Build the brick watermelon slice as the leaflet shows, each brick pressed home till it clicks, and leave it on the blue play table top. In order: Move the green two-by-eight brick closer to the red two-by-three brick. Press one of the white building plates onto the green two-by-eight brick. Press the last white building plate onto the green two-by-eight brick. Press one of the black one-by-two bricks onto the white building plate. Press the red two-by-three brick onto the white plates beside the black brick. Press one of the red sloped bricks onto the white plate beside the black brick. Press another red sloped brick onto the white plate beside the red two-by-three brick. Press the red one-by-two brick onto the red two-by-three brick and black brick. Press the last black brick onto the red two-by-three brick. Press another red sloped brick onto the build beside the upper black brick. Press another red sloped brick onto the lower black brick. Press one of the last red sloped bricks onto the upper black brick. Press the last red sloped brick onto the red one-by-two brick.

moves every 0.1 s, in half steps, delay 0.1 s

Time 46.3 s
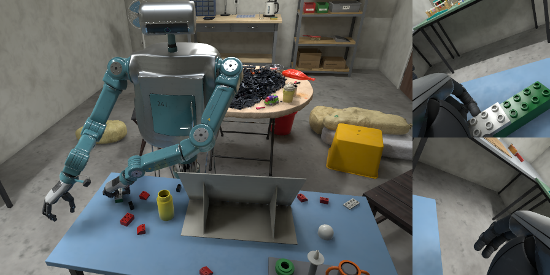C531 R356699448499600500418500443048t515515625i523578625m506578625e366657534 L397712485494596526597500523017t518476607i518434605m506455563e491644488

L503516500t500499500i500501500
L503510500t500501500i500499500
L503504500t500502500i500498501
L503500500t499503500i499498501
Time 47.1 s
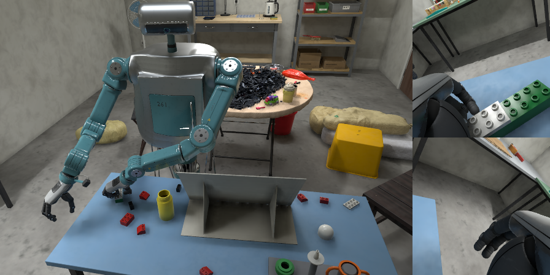C531 R356699447500600500418500443048t515515625i523578625m506578625e366657534 L398712485495596526597498524026t517482607i517427606m506455567e491644488

Lm500500506
Lm500500502e499494494
Li500499500m500500503e495484487
L500502500m500500503e492474480
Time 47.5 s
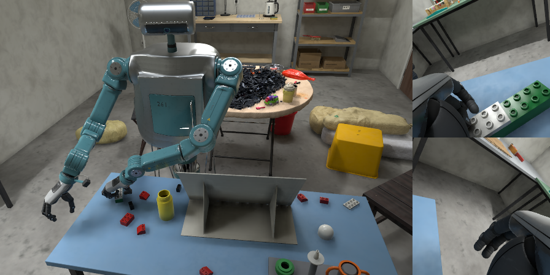C531 R356699447500600500418500443048t515515625i523578625m506578625e366657534 L398712485495596526597499524027t516482607i516424607m506455571e491644487

Lm500500504e491468479
Lm500501504e488468479
Lm500501505e486468482
Le486474488
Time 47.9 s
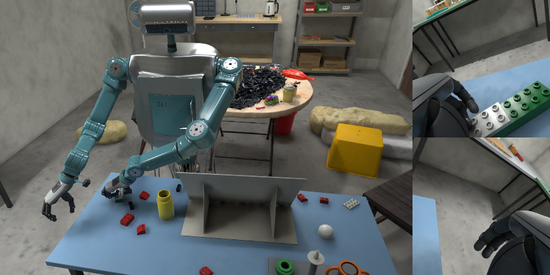C531 R356699447500600500418500443048t515515625i523578625m506578625e366657534 L398712485495596526597499524027t516482607i516424607m506456573e490637483

Lm499500504
hold
hold
L504490498m500499503
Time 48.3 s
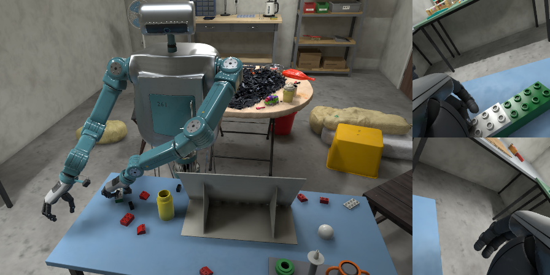C531 R356699447500600500418500443048t515515625i523578625m506578625e366657534 L398712485495596526597499524027t516482607i516424607m506458575e488634481

L511470495e526498484
L530438492501494498500m500499500e561502472
L555412485500488500500m500500497e588496462
L569398473497486500500e596476455
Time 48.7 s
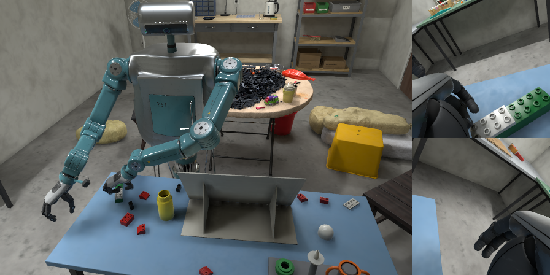C531 R356699447500600500418500443048t515515625i523578625m506578625e366657534 L402702483495596526596498527027t516482607i516424607m506456577e494633477

L572396468498484499500
L573398466498482499500
L575400467498482499500
L576404468500480497500
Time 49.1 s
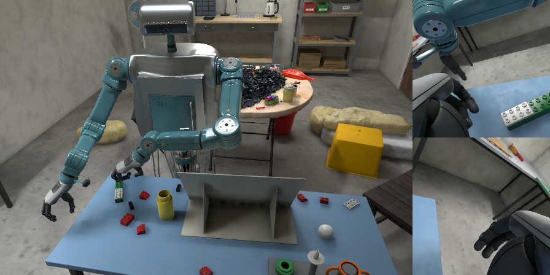C531 R356699447500600500418500443048t515515625i523578625m506578625e366657534 L418680476491597523592499539027t516482607i516424607m506457574e514627469

L578404470500478497500e576442483
L584406471498478496500
L590406470498478496500
L594410471498478496500
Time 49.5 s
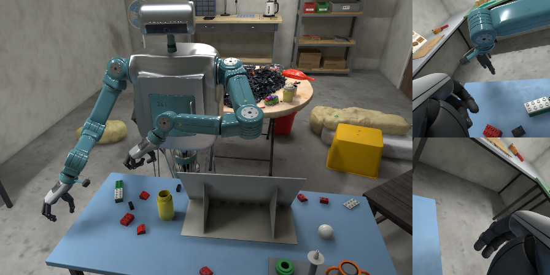C531 R356699447500600500418500443048t515515625i523578625m506578625e366657534 L435660470489597519584499553027t516482607i516424607m506457574e532615465

L596416472500476497500
L602424474500476497500
L609430474498476496500e597448537
L616440475498474496500e597452550
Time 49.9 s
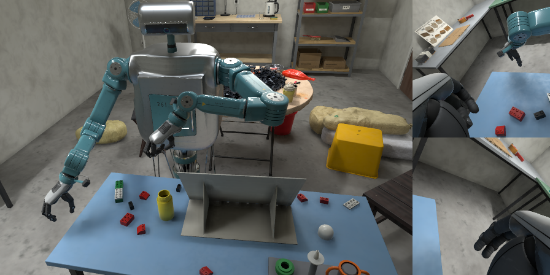C531 R356699447500600500418500443048t515515625i523578625m506578625e366657534 L456642463487598515574499568027t516482607i516424607m506457574e551605469

L621452478498472496500e600464563
L625468483498474496500
L625480486499474494500
L629490488501472496500
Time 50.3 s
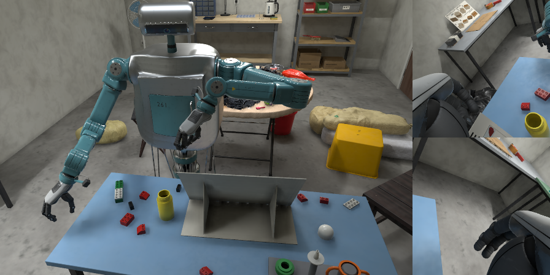C531 R356699447500600500418500443048t515515625i523578625m506578625e366657534 L482633459486599510558500581027t516482607i516424607m506457574e573597482

L629496491499472494500
L631498492498472496500
L631500492498472496500
L629500491499472494500
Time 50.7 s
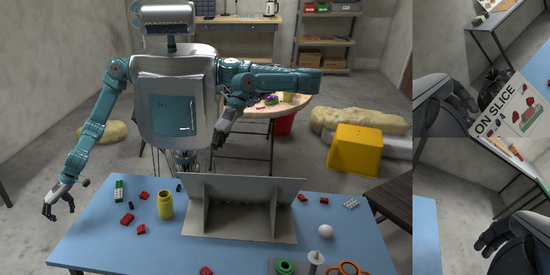C531 R356699447500600500418500443048t515515625i523578625m506578625e366657534 L510632457487599506540500592027t516482607i516424607m506457574e590596505

L625500490499472494500
L625500490499472494500
L627502490501472496500e510494583
L629504494501472496500e504498577
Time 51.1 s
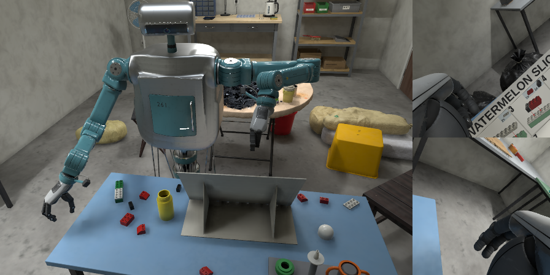C531 R356699447500600500418500443048t515515625i523578625m506578625e366657534 L538633454489599503520499598027t516482607i516424607m506457574e596593529

L628506496499472494500e500496566
L626516499499474494500e497498557
L621528502499474494500e496498551
L617542507499474494500e495498545
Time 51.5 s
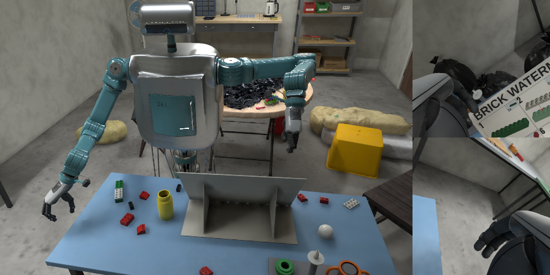C531 R356699447500600500418500443048t515515625i523578625m506578625e366657534 L566635454492600501500499600027t516482607i516424607m506457574e597592544

L612552511501474496500
L607564515501474496500
L603574517501474496500
L601578520501476496500e498504513
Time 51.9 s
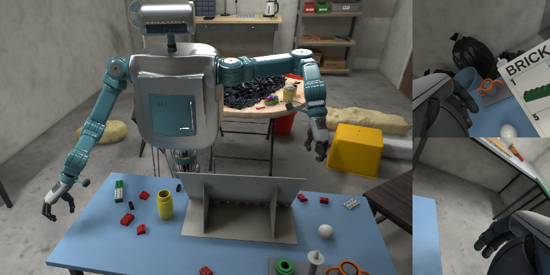C531 R356699447500600500418500443048t515515625i523578625m506578625e366657534 L590647456494600500481499598027t516482607i516424607m506457574e596592551

L598580521499476494500e499508504
L594584520499478494500e502510494
L589588519501478496500e504512481
L588590518500480497500e505514472
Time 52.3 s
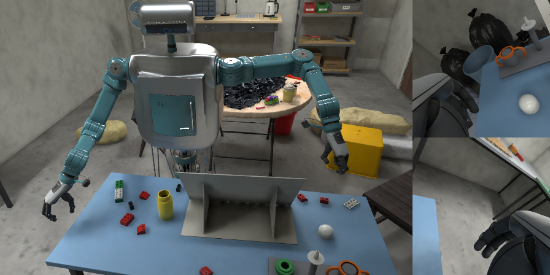C531 R356699447500600500418500443048t515515625i523578625m506578625e366657534 L611665461497600500464499593027t516482607i516424607m506457574e595593552

L588592521500480497500
L588590521501482496500
L585588519502484497500
L571574514501486498500
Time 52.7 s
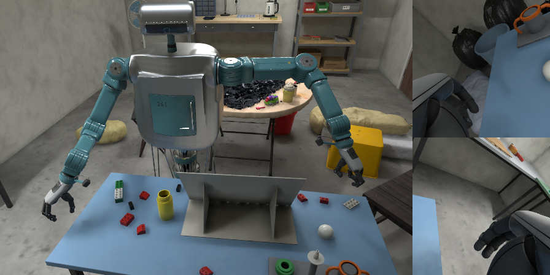C531 R356699447500600500418500443048t515515625i523578625m506578625e366657534 L630685466499600500451499587027t516482607i516424607m506457574e597596544

L556560511500490497500
L541546507498494499500
L525532503498496499500
L513518499500498497500
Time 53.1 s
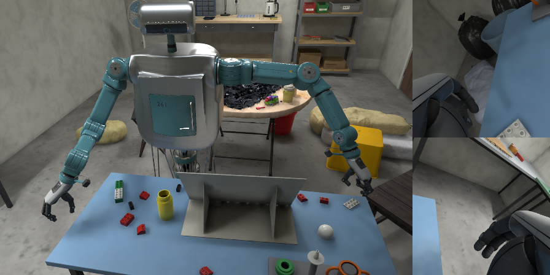C531 R356699447500600500418500443048t515515625i523578625m506578625e366657534 L641697468499600500446500584027t516482607i516424607m506457574e597601533

hold
hold
L500502500
hold
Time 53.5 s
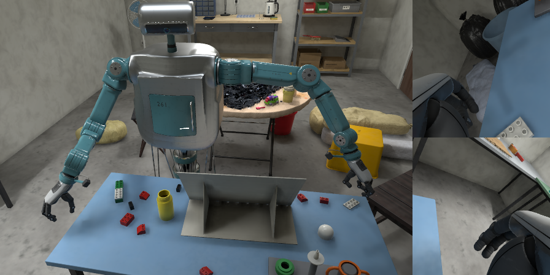C531 R356699447500600500418500443048t515515625i523578625m506578625e366657534 L642699468501600500445500584027t516482607i516424607m506457574e596602530

hold
L500500500
hold
hold
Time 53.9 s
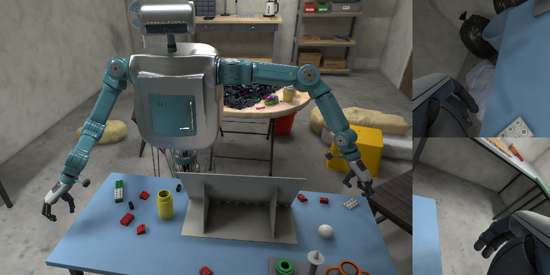C531 R356699447500600500418500443048t515515625i523578625m506578625e366657534 L642699468501600500445500584027t516482607i516424607m506457574e596602530

B499502496
B495507484
B489514468
B484521452
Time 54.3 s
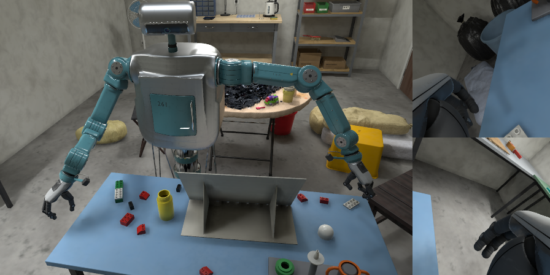C531 R354699452500600500416500446048t515515625i523578625m506578625e367657537 L641699463501600500448500585027t516482607i516424607m506457574e597602528

B481526441
B480528436
B480528435
B481526439
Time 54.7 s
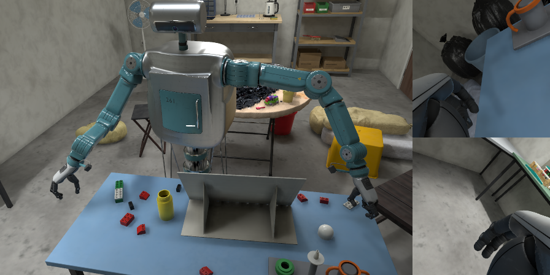C531 R349699480500600500407500462048t515515625i523578625m506578625e376657560 L633699438501600500465500594027t516482607i516424607m506457574e601602511

B484523447
B488517460
B492510476
hold
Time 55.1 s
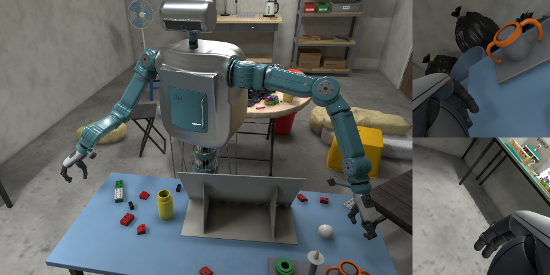C531 R349699503500600500403500476048t515515625i523578625m506578625e388657579 L623699419501600500479500598027t516482607i516424607m506457574e603602494

hold
hold
hold
hold
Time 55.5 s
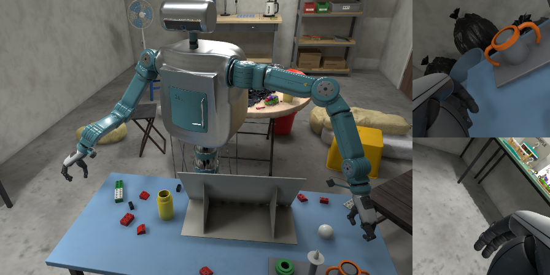C531 R349699503500600500403500477048t515515625i523578625m506578625e389657581 L622699419501600500479500598027t516482607i516424607m506457574e603602493

hold
hold
L500484500500498500500
L499466502
L500448507500496500500
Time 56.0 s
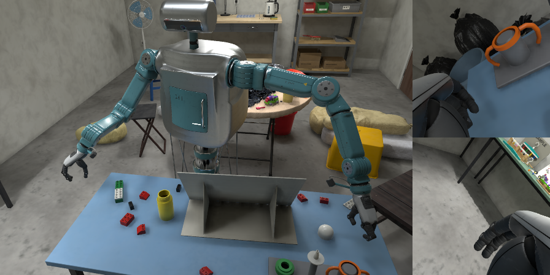C531 R349699503500600500403500477048t515515625i523578625m506578625e390657581 L623697419501600500479500598027t516482607i516424607m506457574e603601493

L500432510500492500500
L504424518500490500500e522464555
L520430551500488500500
L535444589499486502500
